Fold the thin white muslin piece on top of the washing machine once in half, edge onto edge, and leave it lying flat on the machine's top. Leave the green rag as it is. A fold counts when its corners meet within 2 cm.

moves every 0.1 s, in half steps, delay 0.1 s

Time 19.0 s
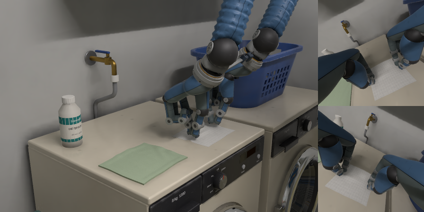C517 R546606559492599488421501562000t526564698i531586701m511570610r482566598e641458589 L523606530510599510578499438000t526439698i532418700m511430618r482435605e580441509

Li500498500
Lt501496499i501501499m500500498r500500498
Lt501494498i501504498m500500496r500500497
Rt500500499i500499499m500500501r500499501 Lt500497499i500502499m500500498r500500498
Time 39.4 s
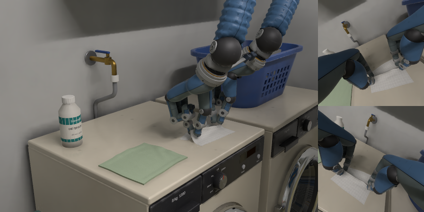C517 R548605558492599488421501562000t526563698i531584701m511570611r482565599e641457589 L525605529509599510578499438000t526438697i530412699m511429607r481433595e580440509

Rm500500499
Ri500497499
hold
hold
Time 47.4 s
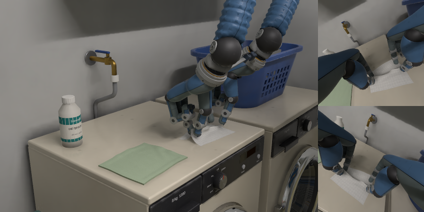C517 R548605558492599488421501562010t526549698i529601701m511570619r482565606e641457589 L525605529509599510578499438000t526438697i530412699m511429607r481433595e580440509

Ri499503499
hold
Rt500501500
Rt500501500
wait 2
R504498499500498500500
R504498497
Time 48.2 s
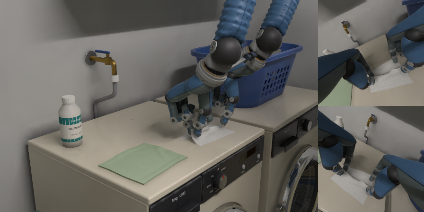C517 R548605558492599488421501562013t526548698i529603700m511570620r482565606e641457589 L525605529509599510578499438000t526438697i530412699m511429607r481433595e580440509

R503502495500496500500
R503504495
R503508495500496500500
R504510497
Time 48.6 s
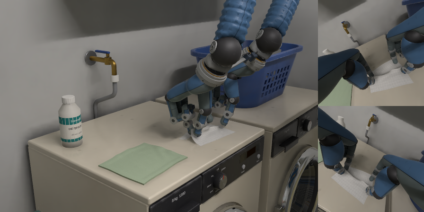C517 R548606557492599488420501560013t526548698i528603700m511570620r482565606e641457588 L525605529509599510578499438000t526438697i530412699m511429607r481433595e580440509

R504510497500496500500
R504508497
R504506497
R504504499
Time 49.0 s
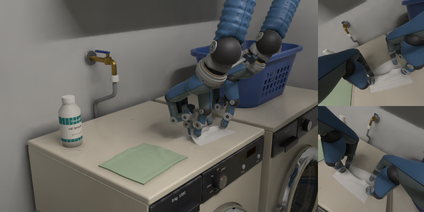C517 R548608557493599488419501559013t526548698i528603700m511570620r482565606e640459589 L525605529509599510578499438000t526438697i530412699m511429607r481433595e580440509

hold
hold
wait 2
R504498499
R504502499
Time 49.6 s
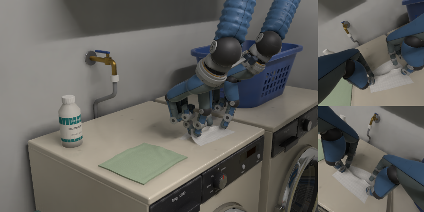C517 R548608557493599488419501559013t526548698i528603700m511570620r482565606e640459589 L525605529509599510578499438000t526438697i530412699m511429607r481433595e580440509

R504504499
R502506500
R504508499i499500500
hold
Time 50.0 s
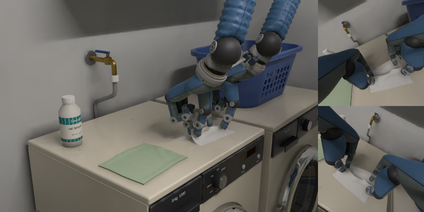C517 R548609557492599488419501559012t526548698i528602700m511570620r482565606e640460589 L525605529509599510578499438000t526438697i530412699m511429607r481433595e580440509

Ri500500501
R504506499
Ri500499500
hold
Ri500501500
hold
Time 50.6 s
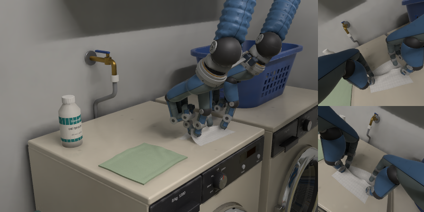C517 R548609557492599488419500559012t526548698i529601700m511570620r482565606e640460589 L525605529509599510578499438000t526438697i530412699m511429607r481433595e580440509

hold
Ri499502500
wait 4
Rt500505500i500497500
R507506497
R509504496i500496500
R509504496t500505500i500496501
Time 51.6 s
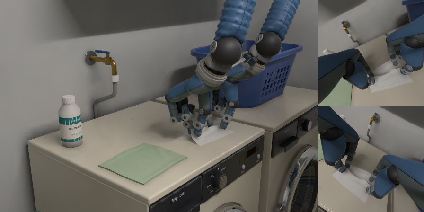C517 R548609557492599488419501559008t526550698i529599700m511570620r482565606e640460589 L525605529509599510578499438000t526438697i530412699m511429607r481433595e580440509

hold
R507506497t500504499i500498499m500500499r500500499
Rt500508498i501493498m500500495r500500495
Rm500499495
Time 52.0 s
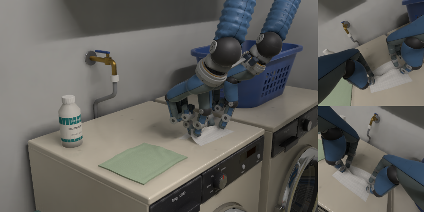C517 R548609557492599488419500559001t526556698i529594700m511570619r482565606e640460589 L525605529509599510578499438000t526438697i530412699m511429607r481433595e580440509

Rt501506499i501495499m500499495r500500495
Rm500500495r500500495
Rt500500501i500501500m500500495
Rt500498501i499502501m500500495r500501496
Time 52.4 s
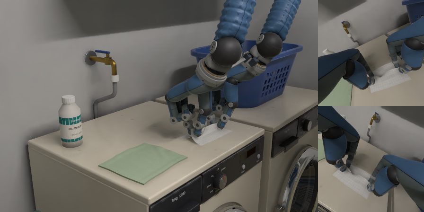C517 R549609556492599488419501559000t527562696i530588698m511570613r482565599e640460589 L525605529509599510578499438000t526438697i530412699m511429607r481433595e580440509

Rt500497501i499503501m500500496
Rt500499500i500499500m500501498r500501499
Rt500504499i500496499m500501498r500501499
Rt501505499i501495499m500501497r500502497
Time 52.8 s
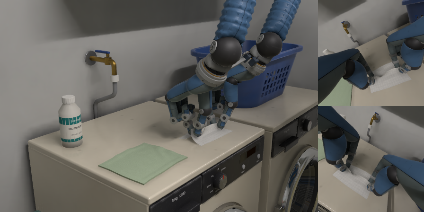C517 R549609556493599488419501559000t527562697i530588698m511571607r482566596e640460589 L525605529509599510578499438000t526438697i530412699m511429607r481433595e580440509

Rt500505499m500501496r500501496
Rm500501496r500501496
R504502499t500506498i500495498r500501498
R504500501m500500498r499501499
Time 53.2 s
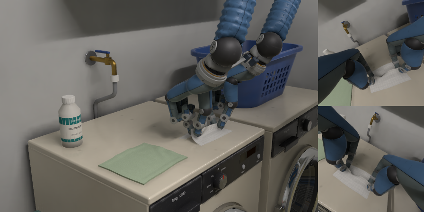C517 R549609556493599488419501559000t527562697i531587699m511572603r482568591e640460589 L525605529509599510578499438000t526438697i530412699m511429607r481433595e580440509

hold
R504496501i501495499r500501499
R504494501
R502490502
R502484502t500504499i500497499
R501478504t500502500i500499500
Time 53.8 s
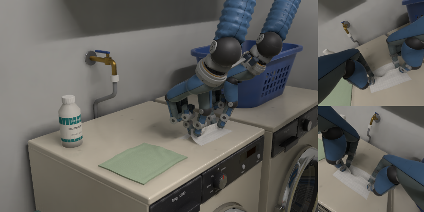C517 R549609557493599488419501559000t526563697i530587699m511572602r481569590e640459589 L525605529509599510578499438000t526438697i530412699m511429607r481433595e580440509

R501476504t501501500i499500500m500500501r500499502
R501478504m500500503r500498503
Ri500499500m500499504r500498503
Rt500501500r500499502
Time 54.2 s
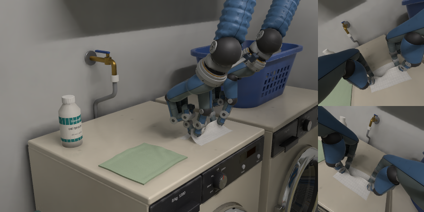C517 R548606557493599488419501559000t527563697i530588699m511571604r481567593e641457588 L525605529509599510578499438000t526438697i530412699m511429607r481433595e580440509

Rr500500502
R504496501t500502500i500498499m500500501
hold
hold
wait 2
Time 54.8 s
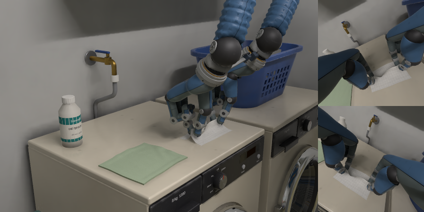C517 R548605557493599488419501559000t526562697i530588699m511571606r481567595e641456589 L525605529509599510578499438000t526438697i530412699m511429607r481433595e580440509

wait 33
R500486502 L502486500
R497472507500502502500 L498474502
R490456512500504502500 L491456506500500502500
R483444520500506502500 L482444512
R472440526 L473440519
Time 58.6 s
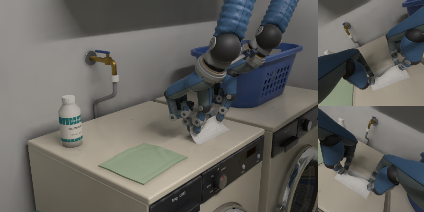C517 R547601559492599488420500560000t526562697i530588699m511571606r481567595e642453588 L524601530509599510579499438000t526438697i530412699m511429607r481433595e582436507

R465440531502504502500 L465440527
R462450534503504504500 L461452530503500504500t501497499i501504499m500500499
R465462531505502507500 L465462529505500507500i501503499
R483480518511502512500 L485480515511500512500
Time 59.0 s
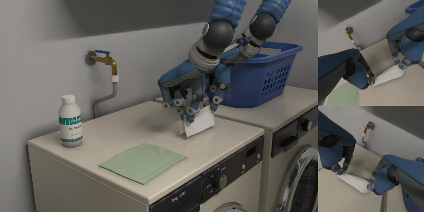C517 R541593563490599489421499562000t526562697i530588699m511571606r481567595e644449587 L518593534508599511579500438000t526438697i531413699m511429606r481433595e581430502

R506498501514500518500 L506496501516500517500t501498500i500502500e505534534
R531514482519500525500t500503499i500497499 L531514482521500524500t501497500i500503500e494554542
R548528466525500532500t501504499i501496499m500500498r500500498e473552495 L547526469525500532500t500496499i500504499r500500499e473572538
R557536456527500535500t501505499i501495499m500501497r500501497e463578499 L557536456527500535500t501494498i501505498m500499498r500499498e446590529
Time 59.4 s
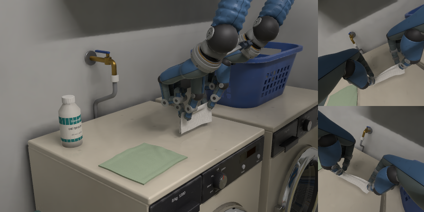C517 R542594564480598498422485561000t526563697i530588699m511571606r481567594e643451586 L519594534498598520578514438000t526438698i530413700m511429606r481433594e583435507

R558540450528500537500t501506498i501494498m500501496r500501497e458602504 L558540452528500537500t501493498i501507498m500499497r500499497e434610527
R555540449525500536500t501507498i501493498r500501498e459620508 L556542451527500535500t501492498i501508498m500499497r500499497
R554540451525500534500t501508498i501493498e461630508 L554542455525500534500t501491498m500500498
R552536455523498532500m500500499r500500499e467632508 L553538459524500530500i501508497
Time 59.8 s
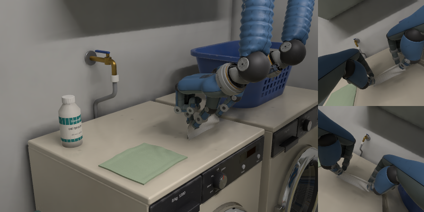C517 R549599559464593511426465558000t527563697i530587699m511572602r481569591e638461586 L525598529481593532573535442000t526438698i530413700m511428603r481431591e577446510

R549532460522498530500e470632504 L550534462522500528500t501490497i501509497m500500499
R542524465517500525500t501509497e478618502 L541528468521500522500
R534518473514500522500i501492497e484598499 L534520473516500519500r500500499
R521512482e492570502 L521514484512500512500
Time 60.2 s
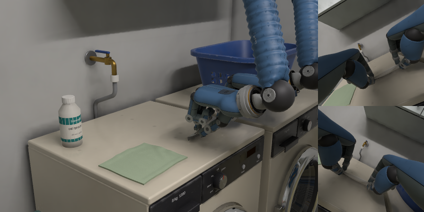C517 R554603554451585521433448552000t527563698i530587699m511572602r481569590e633479587 L531603524468585542567552447000t526438698i530413700m511428602r481431591e568467513

Re496540501
hold
Rt501507498i501494498 L504498499t501492498i501508498
Rt500504499i500497499 Lt501495499i501505499
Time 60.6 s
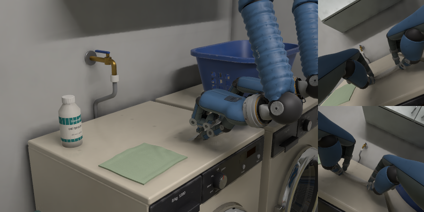C517 R556604552447582524435443551000t527563698i530587699m511572602r481569590e632487586 L533604523464582546565557449000t526438698i530413700m511428601r481431590e564476513

R504496499t500503499i500498500m500500502r500500501 Lt501496499i501504499m500500502r500500502
R504496499m500499503r500499503 Lt501495499i501504499m500501503r500501503
Rm500499503 Lm500501504r500501504
R504496499m500499503r500499502
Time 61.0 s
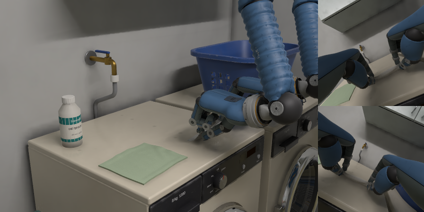C517 R556604552447582523435444551000t526563698i530588700m511571604r481568592e632487586 L533604522465582546565556449000t526438698i531413700m511429604r481432592e564476513

Rr500500501 Lt500494498i500505498
Rr500500501
Lt501494498m500500501
Li501505499
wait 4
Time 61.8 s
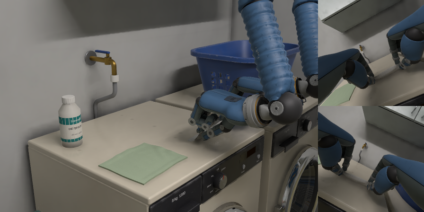C517 R556604552447582523435444551000t526563697i530588700m511571606r481567594e632487586 L533604522465582546565556449000t526438698i530413701m511429607r481432594e564476513

hold
Lr500501501
hold
hold
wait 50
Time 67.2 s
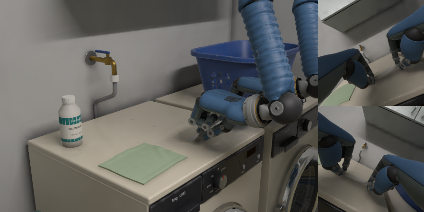C517 R556604552447582523435444551000t526563697i530588700m511571606r481567594e632487586 L533604522465582546565556449000t526438698i530413701m511429607r481433595e564476513

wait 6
Rm500500501r500499501 Lt501495499
Rt501498500i500501499m500500503r500498504 Lt501500499i500499499m500501504r500501503
Rt500492501i499507500m500500503r500499508 Lt501507500i499492500m499500509r500501508
Rt500489500i498511500m500500511r500499509 Lt500511500i498488500m499499510r500502510
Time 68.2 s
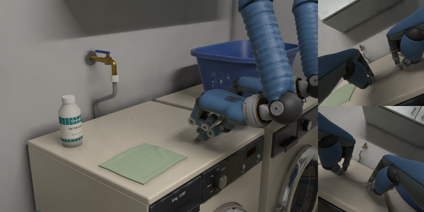C517 R556604552447582523435444551000t526560698i530590699m511571609r481566599e632487586 L533604522465582546565556449000t527439698i530411700m511430611r482434599e564476513

Rt500491500r500499508 Lm500500509r500501508
Rt500495500i499505500m499500508 Lm500501505
hold
Rm500500501
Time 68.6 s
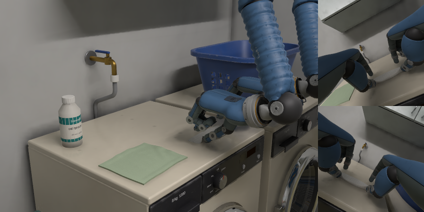C517 R556604552447582523435444551008t526551698i529599700m511570619r481565606e632487586 L533604522465582546565556449007t526449698i529401700m511430620r482435606e564476513

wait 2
R504494497 L506494499
R509490494e503512507 L511488494
R516480489500500498500e507502517 L517478491498502500500
R524464485495500493500e516484530 L524462485493502493500
R526444485489500486500e526452542 L525442483487502486500
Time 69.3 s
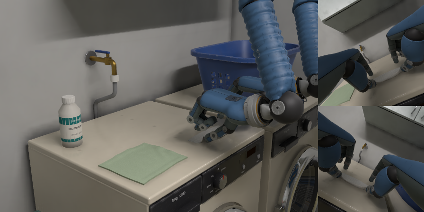C517 R557604551448582523435444551008t526551698i529599700m511570619r481565606e633488587 L534604522465582545565556449007t526449698i529401700m511430620r482435606e565475513

R528424488481500477500 L522424479481500477500
R529410492476500472500 L516410477478500472500e586324491
R527402501474500468500 L507404474475500468500e604306482
R524404508473500466500 L501404473473500466500e611306462
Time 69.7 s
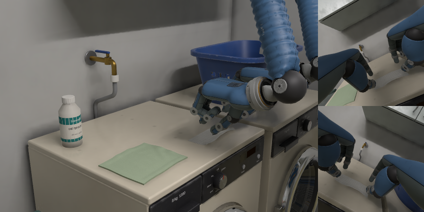C517 R561595549455588518431454555008t526551698i529599700m511570619r481565606e637478594 L537595519473588540569546445007t526449698i529401700m511430620r482435606e571458512

R520416510475498468500 L495416474474500468500e586318430
R516430509479498474500 L494430479477498476500e559346413
R511454504 L495452485485500485500
R506472501
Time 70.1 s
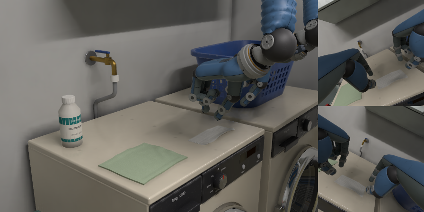C517 R565583550471596506424473560008t526551698i529599700m511570619r481565606e648463604 L537583515489595528575526440008t526449698i529401700m511430620r482435606e584431504

R504488501
L502494502498500500500
L504496501
hold
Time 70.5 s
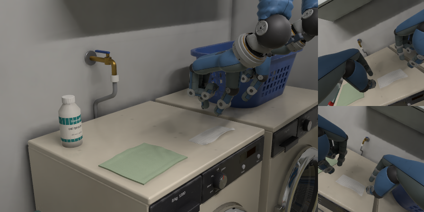C517 R565580550474597503423478560008t526551698i529599700m511570619r481565606e651460606 L537580513492597524576522439008t526449698i529401700m511430620r482435606e586423498

L504496499
hold
hold
hold
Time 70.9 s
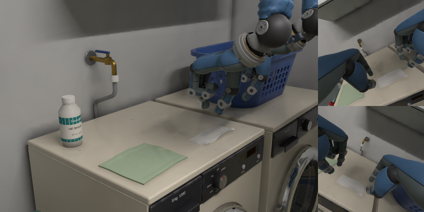C517 R566580550474597503423478560008t526551698i529599700m511570619r481565606e651460606 L537580513492597524576521439008t526449698i529401700m511430620r482435606e587423499

hold
hold
hold
hold
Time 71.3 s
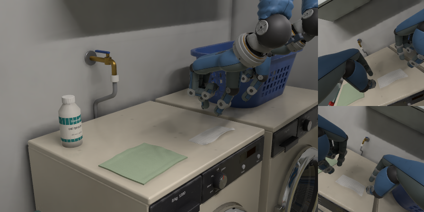C517 R566580550474597503423478560008t526551698i529599700m511570619r481565606e651460606 L537580513492597524576521439008t526449698i529401700m511430620r482435606e587423499

hold
hold
hold
hold
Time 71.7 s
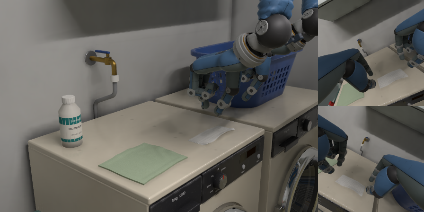C517 R566580550474597503423478560008t526551698i529599700m511570619r481565606e651460606 L537580513492597524576521439008t526449698i529401700m511430620r482435606e587423499

done
